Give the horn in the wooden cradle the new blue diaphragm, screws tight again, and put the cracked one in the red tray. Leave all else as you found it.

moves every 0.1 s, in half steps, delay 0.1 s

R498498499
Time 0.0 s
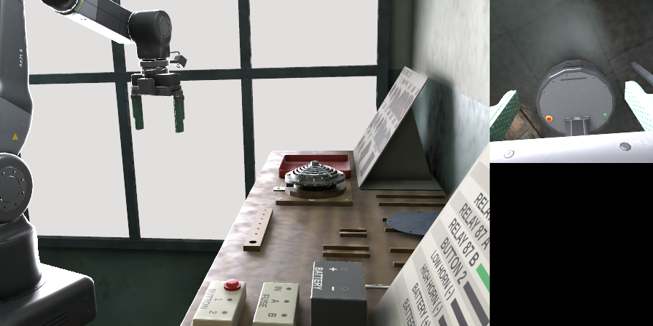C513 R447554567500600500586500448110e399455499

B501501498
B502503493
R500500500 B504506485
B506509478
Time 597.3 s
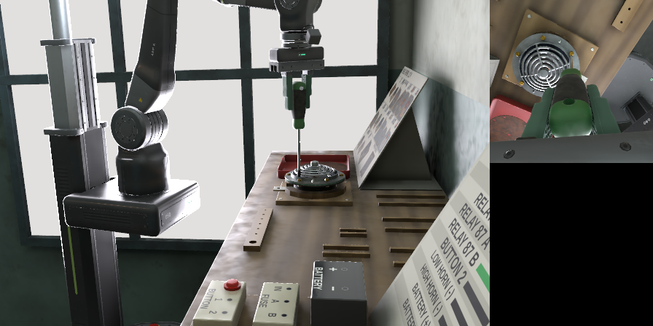C513 R527542549500600500418500443031e456457603

R496498499500392500500
R497500498499392502500
R497498498499392502500
R498498499500392500500
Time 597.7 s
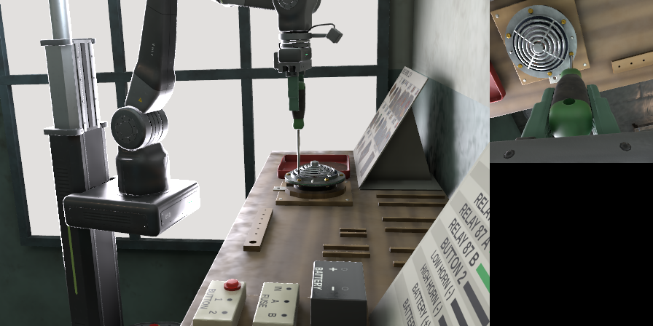C513 R526542548500600500487500401031e456457603

R499498497500394500500
R499498497500394500500
R501498498500392500500
R502498497498392499500
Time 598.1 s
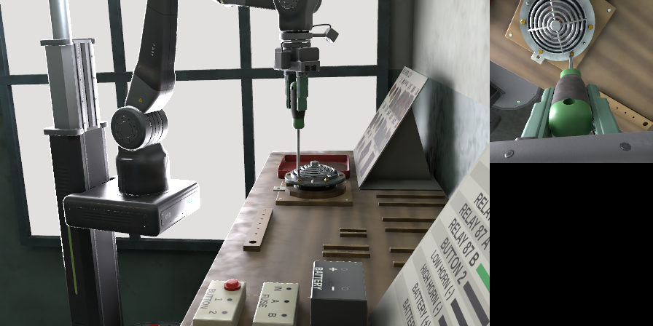C513 R526542548500600500564500423031e457457603

R503498499498392499500
R502498501500392500500
R502498501500392500500
R502498501500392500500
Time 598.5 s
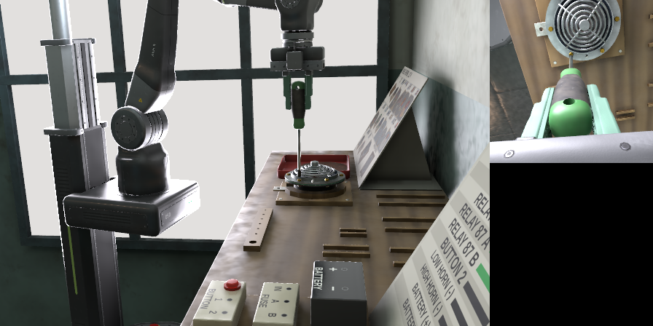C513 R527542547500600500600500495031e457457602

R502498501500392500500
R502498504500394500500
R502500504500402500500
R501508503500438500500
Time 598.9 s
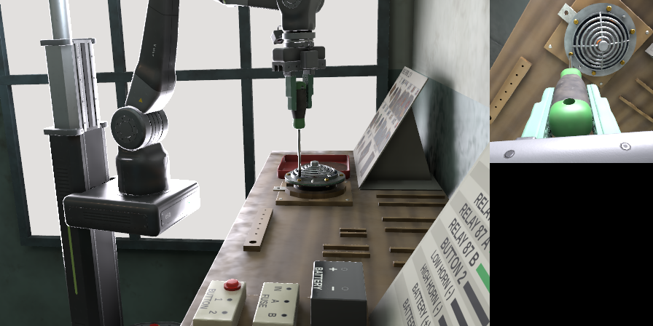C513 R528542547500600500573500568031e458458602

R497514501500486500500
R496510499501542498500
R494508498500588500500
R496508499500606500500
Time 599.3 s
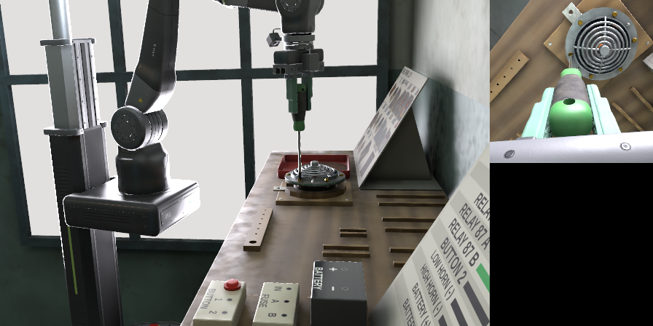C513 R527543547501600500587499549031e458458602

R496508499500608500500
R494508501502610501500
R494508501502610501500
R495508504502610501500
